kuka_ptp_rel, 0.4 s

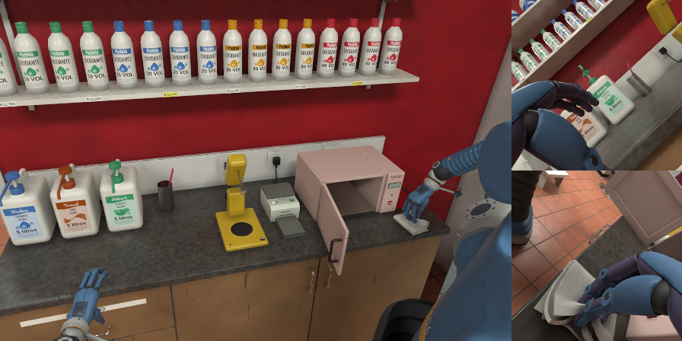R joints 46 117 -97 96 -18 50 61, 181 -851 891, 0 0 -100, 63 78 0, 6, tips 14 24 144, 24 44 143, 6 46 142, -11 42 138. L joints 40 20 -25 66 109 -45 -76, 938 119 926, 42 -64 -65, -35 54 -76, 116, tips 15 27 139, 23 -111 142, 6 -111 142, -10 -112 137. Torso joints 474. Camera 176 569 1821, 42 -76 -50, -87 -49 3

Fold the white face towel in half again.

R: PTP_REL {A1 -0.15, A2 0.01, A3 0.24, A4 0.35, A5 -0.09, A6 -0.29, A7 0.25}
R: GRIP(0.0)
